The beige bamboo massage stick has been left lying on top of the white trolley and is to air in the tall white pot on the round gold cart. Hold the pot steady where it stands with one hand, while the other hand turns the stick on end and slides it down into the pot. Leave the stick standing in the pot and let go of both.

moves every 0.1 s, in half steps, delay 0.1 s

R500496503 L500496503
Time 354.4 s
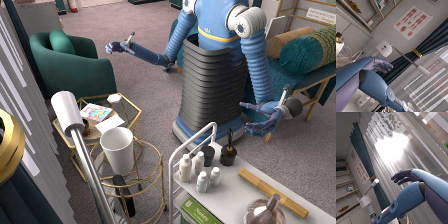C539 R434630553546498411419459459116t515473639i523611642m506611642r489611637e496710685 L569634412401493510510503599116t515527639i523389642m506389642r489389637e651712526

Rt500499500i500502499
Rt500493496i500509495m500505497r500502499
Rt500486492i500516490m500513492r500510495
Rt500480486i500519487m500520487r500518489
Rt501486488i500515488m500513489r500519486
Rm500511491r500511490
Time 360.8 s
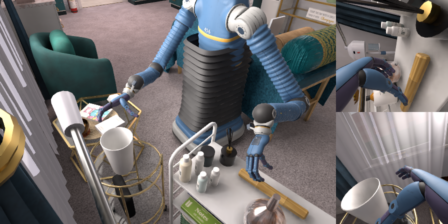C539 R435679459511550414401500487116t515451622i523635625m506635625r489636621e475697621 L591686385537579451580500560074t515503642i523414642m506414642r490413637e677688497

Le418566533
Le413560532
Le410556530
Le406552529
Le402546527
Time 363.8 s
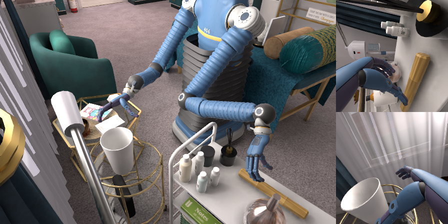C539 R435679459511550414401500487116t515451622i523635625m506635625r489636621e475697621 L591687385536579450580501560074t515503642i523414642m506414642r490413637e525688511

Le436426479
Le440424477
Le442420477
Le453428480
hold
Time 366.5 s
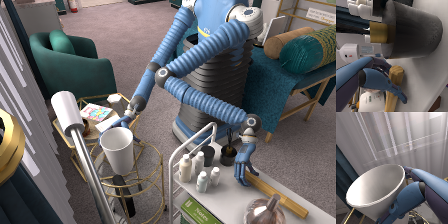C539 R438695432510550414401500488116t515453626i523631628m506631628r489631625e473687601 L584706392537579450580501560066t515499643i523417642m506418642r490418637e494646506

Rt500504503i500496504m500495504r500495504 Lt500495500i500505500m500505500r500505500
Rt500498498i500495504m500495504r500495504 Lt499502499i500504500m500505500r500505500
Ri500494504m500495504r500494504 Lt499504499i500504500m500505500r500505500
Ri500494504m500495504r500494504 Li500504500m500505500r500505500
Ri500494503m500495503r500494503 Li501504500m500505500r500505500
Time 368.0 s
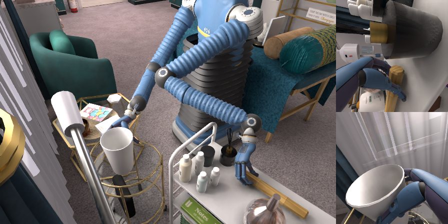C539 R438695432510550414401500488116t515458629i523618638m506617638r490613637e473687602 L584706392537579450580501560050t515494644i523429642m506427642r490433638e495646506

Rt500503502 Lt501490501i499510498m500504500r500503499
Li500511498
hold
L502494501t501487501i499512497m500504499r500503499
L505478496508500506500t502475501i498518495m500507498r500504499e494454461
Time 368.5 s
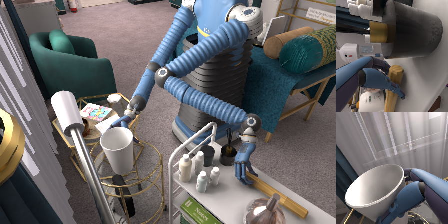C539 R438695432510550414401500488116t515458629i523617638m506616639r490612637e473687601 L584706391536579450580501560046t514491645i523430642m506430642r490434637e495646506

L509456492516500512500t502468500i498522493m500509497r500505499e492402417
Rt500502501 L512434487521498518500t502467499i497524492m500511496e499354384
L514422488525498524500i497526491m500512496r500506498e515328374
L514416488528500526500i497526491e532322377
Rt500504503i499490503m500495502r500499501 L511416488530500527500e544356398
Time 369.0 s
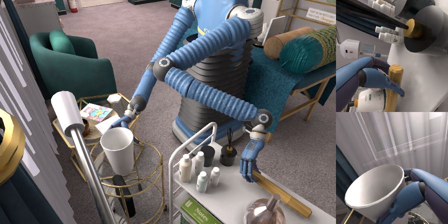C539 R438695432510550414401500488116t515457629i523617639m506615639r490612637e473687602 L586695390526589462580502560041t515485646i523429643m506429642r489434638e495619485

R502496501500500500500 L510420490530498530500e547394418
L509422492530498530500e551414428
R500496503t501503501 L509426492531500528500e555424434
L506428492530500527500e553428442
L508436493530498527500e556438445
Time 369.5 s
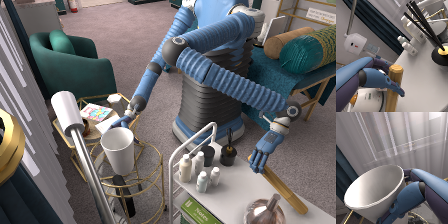C539 R438695432510550414401499488116t514457629i523615639m506614640r490612638e473687602 L587677388502599487579506561040t515485646i523429643m506429642r489434637e507589463

L505440494528498529500e556446449
L504444495528500529500e559450452
R502496501 L502450497528500529500e573428450
Re502498494 L505456496530500527500t502471499r501505499e588400449
R502496501 L504462498530500527500e603390452
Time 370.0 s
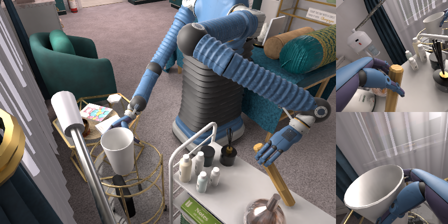C539 R438695432510550414401499488116t515456628i523615639m506614640r490612638e473687602 L587663387477596513576510564040t515485646i523429643m506429642r489434637e523571450

L502466497528500529500e614398455
L502472497528498529500e621410458
L502472497528498529500e615432464
L501468498530500527500e614446468
L499452502528500526500e613440480
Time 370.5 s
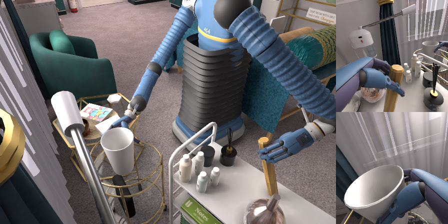C539 R438695432510550414401499488116t515456628i523615639m506614640r490612638e473687602 L586654387454580537573511567040t515484646i523429643m506429643r489434638e552544440

L493430502524500525500e609430494
L489406504517500518500e568432513
R500496503 L488392506510500510500e518440529
L484382508e491444538
R499496502t502504503i499492502m500497500 L482382507502502501500e506432545
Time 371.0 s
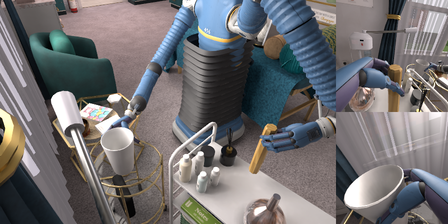C539 R438695432510550414401499488116t515456628i523615639m506614640r490612638e473687602 L583635388441562551571512569039t515484646i524430643m506429643r489434638e571525443

L475386506502504501500e521426548
R502496501 L465390504500506503500e507438548
L443406500499508502500e479462542
L418424496499508502500e461478536
L400450493499510502500e456494525
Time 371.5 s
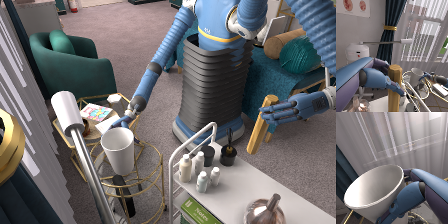C539 R438695432510550414401499488116t515457628i523615639m506614640r490612638e473687602 L574606389442561553574512566039t515484646i524430643m506429643r489434638e570506457

Rt501505503i499491502m500497501r500499500 L393472490499512502500e455508514
L390490487499510502500e455520504
L387496488499510502500e454524501
L386500492499510502500e453526500
L386498495499510502500e453528500
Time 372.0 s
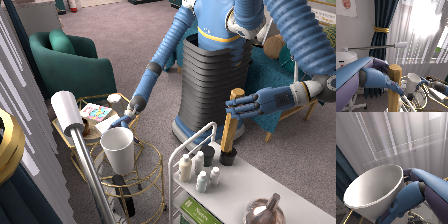C539 R438695432510550414401499488116t516456628i523615639m506614640r490611638e473687602 L545601386447561559580513559039t515484646i524430643m506429643r489434638e558507463

L389500502499510502500e454528501
L387500508499510502500e446532505
L388500516499510502500e433538512
L389500522496510502500e435534516
L390502530498510503500e445528516
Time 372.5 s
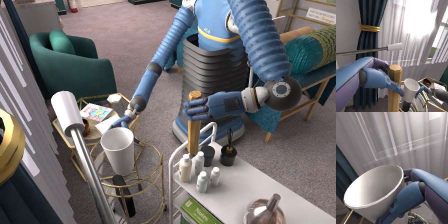C539 R438695432510550414401499488116t516456628i523615639m506614640r490611638e473687602 L515602386453561563586514550039t515484646i524430643m506429643r489434638e543512466

Rt499505503 L391498536499510502500e451524518
L396500542499510502500e453522522
L398500549499510502500t503473499m500513495r501504500e454520525
L399498554499510502500e453518530
L401500558499510502500e453518532
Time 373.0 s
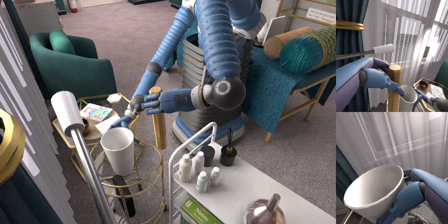C539 R438695432510550414401499488116t515456628i523615639m506614640r490611638e473687602 L486603396459562567590516541039t515484646i524430643m506429643r490434638e530516474

L404502561499508502500r500506499e455518534
L406504562499506502500e456518535
L406510565499504502500r500504499e456520535
L409514564r500502500e459520534
L419516562e459522534
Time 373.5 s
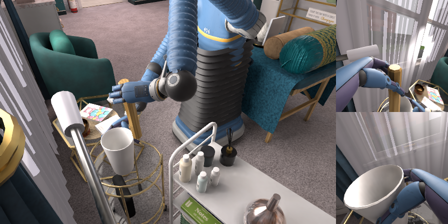C539 R438695432510550414401499488116t514456628i523615639m506614640r490611638e473687602 L460606411463562569593517534039t515484646i524430643m506430643r490435639e518518486

L430518557500500500500e467520528
Rt502505503 L440520550r500501500e483512512
L453520542e488512506
L465514534e493508502
L472510527e495508496
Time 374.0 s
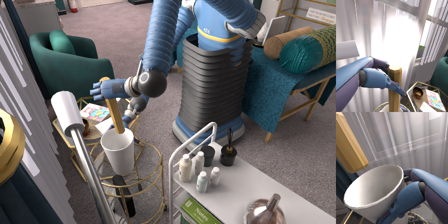C539 R438695432510550414401499488116t515456628i523615639m506614640r490611638e473687602 L442612425464562570593517534039t515484646i524430643m506430643r490435639e512520493

L485502516
hold
hold
hold
L505520504497500500500
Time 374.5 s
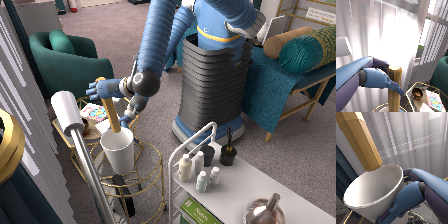C539 R438695432510550414401499488116t515456628i523615639m506614640r490611638e473687602 L438614428464562569593517534039t515484646i524430643m506430643r490435639e512519494

L508550503494500501500
L510578503492500504500e482548474
L509590502491500506500e480556470
L508600503491500506500
L505602504492500504500
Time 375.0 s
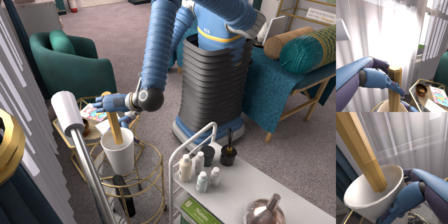C539 R438695432510550414401499488116t516456628i523615639m506614640r490611638e473687602 L439633428462565566592521533039t515484646i524430643m506430643r490435639e509527491

L505604504
L503598502e467590478
L502588501
L500578503
Rt500505503 L500564503
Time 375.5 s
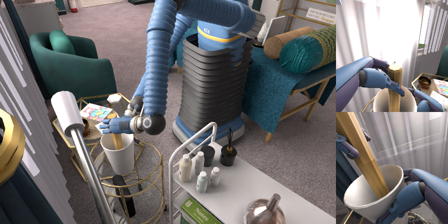C539 R438695432510550414401499488116t516456628i523615639m506614640r490611638e473687602 L440660428461566564592523532039t515484646i524430643m506430643r490435639e501546486

L500552503
L502536501
L502524501
L502510501
L500500503
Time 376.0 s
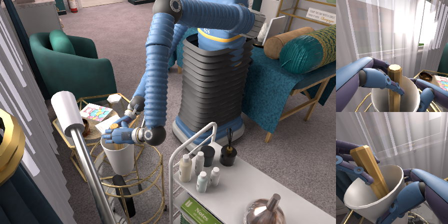C539 R438695432510550414401499488116t515456628i523615639m506614640r490611638e473687602 L440672428461566564592523532039t515484646i524430643m506430643r490435639e499557483

hold
hold
Le496516499
L502498501e490522507
L502500501e488528506
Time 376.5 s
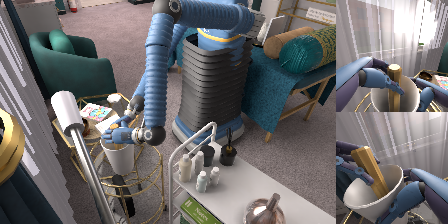C539 R438695432510550414401499488116t515456628i523615639m506614640r490611638e473687602 L440673428461566564592523532039t515484646i524430643m506430643r490435639e498557483

Ri498490503 L500500503e490526503
L500504503e493526500
R500496503500500500500 L502496501e499514494
L500496503e500512493
Le500512493
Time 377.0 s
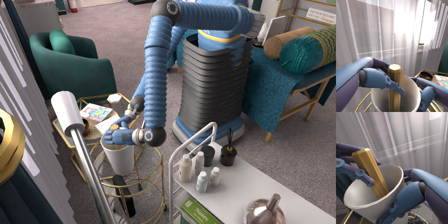C539 R438695432509550414401499488116t515456628i523615640m506613640r490611638e473687602 L440673428461566564592523532039t516484646i524430643m506430643r490435639e496560485

R502496501 L500496503
hold
Lt501474499i496526491m499512496r501501500
L500496503t500478500i496522493m500510497
Lt500491501i499510498m500504499r500501500
Lt500501500i501500500m501500500r499500500
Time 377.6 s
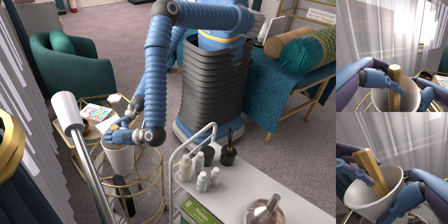C539 R438695432509550414401499488116t515456628i523615640m506613641r490611638e473687602 L440673428461566564592523532039t515483646i523429643m506429643r490435639e496560485

Li501500500r500499500
Lt500501500i500499500m500499500
Lr500498500
Rt501504503i499492502m501498500 Lt500501499i500499499m500498499r500497500
Rt500502501i499497501m500499500 Lt500506499i499494499m500494499r500494499
Rt500500499i500501500m500501500 Lt500512497i499490498m500492499r500490499
Rt500499499r500501500 Lt500511497i499493499r500489499
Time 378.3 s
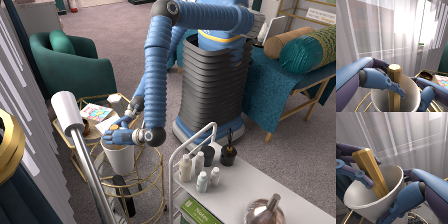C539 R438695432510550414401499488116t515456628i523615640m506614640r490611638e473687602 L440674428461566564592523532049t515489645i524425643m506425642r490430639e496560485

Ri500500499m500501499r500502500 Lt499506498i500498500m500498500r500492499
Rt500499500i500500499m500501499r500502499 Lt499500500i500502500
Rt500498498i500502498m500502498r500503498
Rt501498497
hold
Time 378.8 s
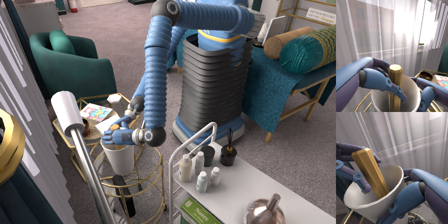C539 R438695432510550414401499488116t514454626i523618638m506616639r490613637e473687602 L440674428461566564592523532063t515498643i523420642m506420642r490419638e496560485

hold
Rt501500498i500501499m500502499r500502499 Lt500502499i500498500m500498500r500499500
R499488514t501499498i500508494m500509494r500508495 L508486493t500505499i500495500m500495500r500495500
R496478532t501498498i500515489m500512491r500512492 L514472481t500508498i500492500m500492500r500492500
R494468551i500513490m500515489r500515489 L522456467t500509498i500491500m500491500r500491500e507502488
R495460566r500509493 L529446454e502508494
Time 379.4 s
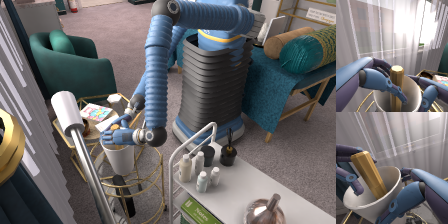C539 R438693435510550414401499488116t516453624i523628631m506625632r490623631e472688604 L441671426461566564592523532072t515502642i523415642m506415642r490414638e497559484

R492454577t499498499r500508493 L535438446
R490452583i500501499e467506568 L538436443
R492452577e465502564 L535436444
R493456570e471500556 L532444451
R494464558e480498547 L524452461
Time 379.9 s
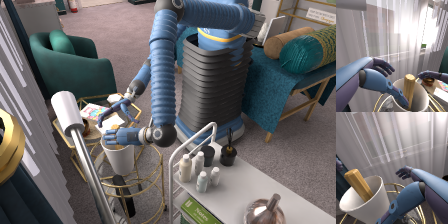C539 R436682454509550414401499489116t515451623i523635625m506635625r490635620e465690621 L450656412461566564592523532084t514508641i523409642m506409642r490408638e501555480

R496470549e484496538 L521460468
R498478529 L513474482
R500490513 L506488495
hold
hold
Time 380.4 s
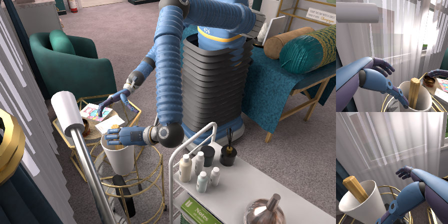C539 R435676464510550414401499489116t515451623i523635625m506635625r490635620e461690630 L454649404461566564592523532084t514508641i523409642m506409642r490408638e505552476

hold
hold
hold
hold
hold
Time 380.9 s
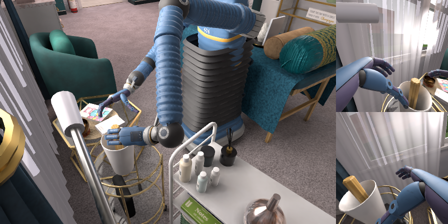C539 R435676464510550414401499488116t515451623i523635625m506635625r490635620e461690630 L454649404461566564592523532084t514508641i523409642m506409642r490408638e505552476

hold
hold
hold
hold
hold
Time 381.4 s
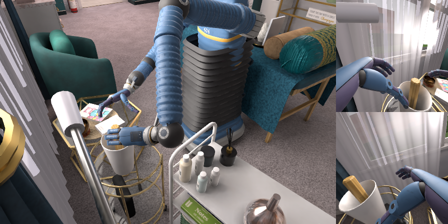C539 R435676464510550414401499488116t515451623i523635625m506635625r490635620e461690630 L454649404461566564592523532084t514508641i523409642m506409642r490408638e505552476

done
